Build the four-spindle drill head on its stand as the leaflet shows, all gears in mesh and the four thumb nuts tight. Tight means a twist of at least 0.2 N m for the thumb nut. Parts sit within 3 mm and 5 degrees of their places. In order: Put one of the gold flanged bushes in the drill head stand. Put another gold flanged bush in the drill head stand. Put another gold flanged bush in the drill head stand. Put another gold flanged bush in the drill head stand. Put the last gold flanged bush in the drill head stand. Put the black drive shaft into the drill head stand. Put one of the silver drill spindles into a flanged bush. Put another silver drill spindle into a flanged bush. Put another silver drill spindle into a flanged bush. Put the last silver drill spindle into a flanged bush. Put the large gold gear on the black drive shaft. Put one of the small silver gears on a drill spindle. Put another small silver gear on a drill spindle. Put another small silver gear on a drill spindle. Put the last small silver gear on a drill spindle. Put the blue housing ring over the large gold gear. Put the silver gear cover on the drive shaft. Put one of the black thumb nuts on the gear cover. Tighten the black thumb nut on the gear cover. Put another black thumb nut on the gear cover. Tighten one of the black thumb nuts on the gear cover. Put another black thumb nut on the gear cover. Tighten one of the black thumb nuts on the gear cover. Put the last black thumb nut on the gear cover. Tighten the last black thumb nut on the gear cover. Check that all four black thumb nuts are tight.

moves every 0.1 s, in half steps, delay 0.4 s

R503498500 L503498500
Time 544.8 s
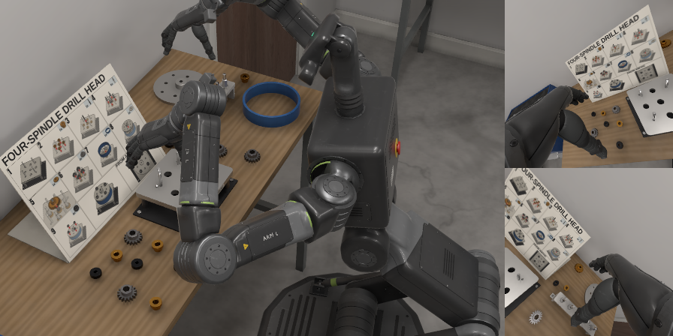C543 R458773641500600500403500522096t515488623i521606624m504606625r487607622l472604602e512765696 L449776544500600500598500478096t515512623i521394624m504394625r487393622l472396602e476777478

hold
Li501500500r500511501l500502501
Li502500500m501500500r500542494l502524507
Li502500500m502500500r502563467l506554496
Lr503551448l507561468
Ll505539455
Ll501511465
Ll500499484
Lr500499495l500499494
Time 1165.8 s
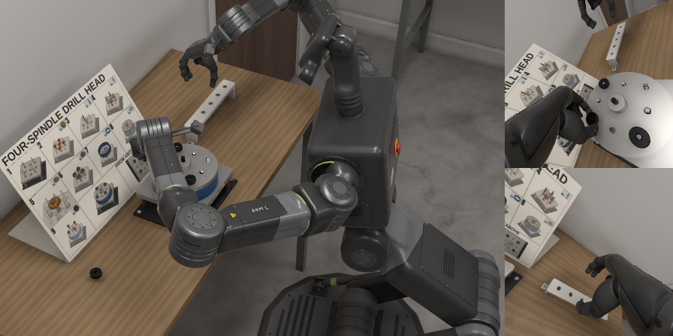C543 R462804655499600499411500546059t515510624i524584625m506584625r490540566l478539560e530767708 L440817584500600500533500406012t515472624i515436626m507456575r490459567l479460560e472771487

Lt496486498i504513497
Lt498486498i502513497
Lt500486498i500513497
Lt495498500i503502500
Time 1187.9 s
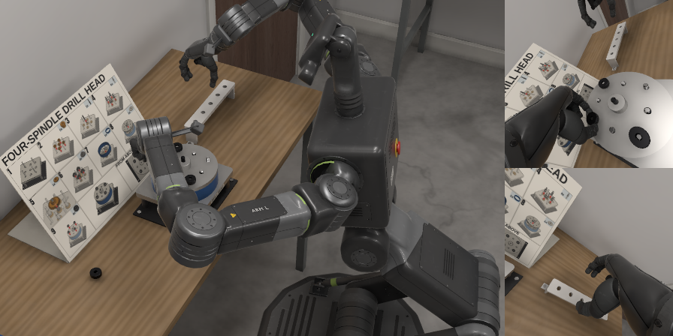C543 R462804655500600499411500546059t515510624i524584625m506584625r490540566l478539560e530767708 L440817584500600500533500406012t515472624i516436626m507456575r490459567l479460560e472771487

hold
hold
hold
hold
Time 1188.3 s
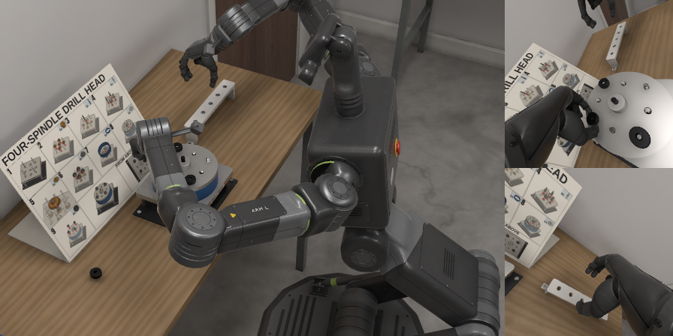C543 R462804655500600499411500546059t515510624i524584625m506584625r490540566l478539560e530767708 L439817584500600500533500406017t515476624i515432626m507456575r490459567l479460560e472771487

Li500499499m500501500r500500499
Ll500501500
Li500498500
hold
L503494500t500503500i500496500
L504490499500496500500
L504488499500490500500i500498500
L502492499500480500500t500502500i500499500e507480499
L502494499500470500500i500499500
L503494500498464501500
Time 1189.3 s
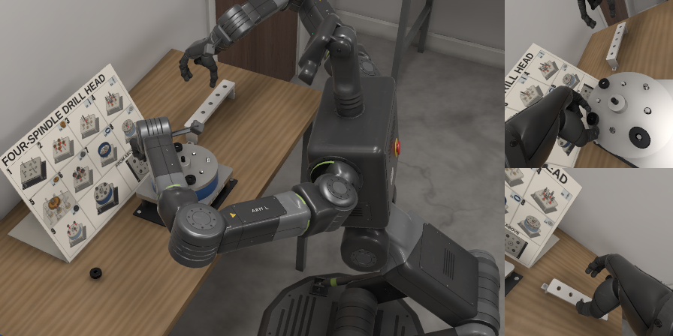C543 R462804655500600499411500546059t515510624i524584625m506584625r490540566l478539560e530767708 L440817584500600500533500406022t515479624i515427625m507457575r490459566l479461560e472771487

L503496500498464501500t500501500i500499500
L502496499501464502500
L502496499501464502500t500501500i500499500
L502494499500462500500
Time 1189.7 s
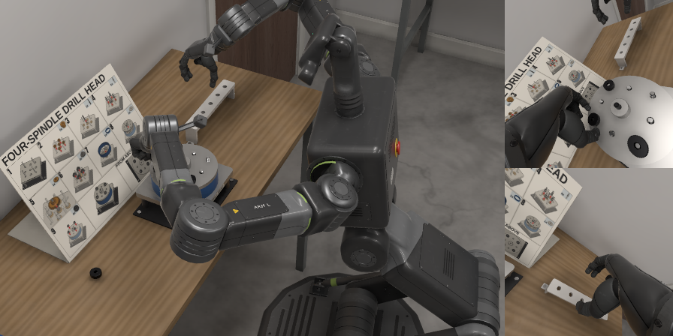C543 R462804655500600499411500546059t515510624i524584625m506584625r490540566l478539560e530767708 L440816584500600500549500413025t515481624i515425625m507457575r490459566l479461560e473767487

L503496500500464500500t500501500i500499500e500474518
L503496497500464500500e501474520
L504494499500464500500t500501500i500499500
L502498499500466500500
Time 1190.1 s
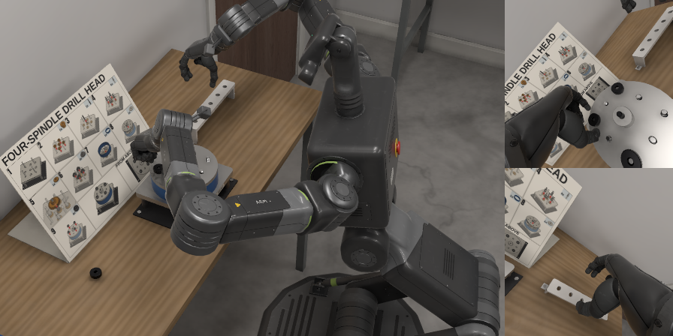C543 R462804655500600499411500546059t515510624i524584625m506584625r490540566l478539560e530767708 L440815584500600500570500428026t515482624i515425625m507457575r490459566l479461560e474763488

L500496500498472501500
L503496500498480501500
L503496500500486500500
hold
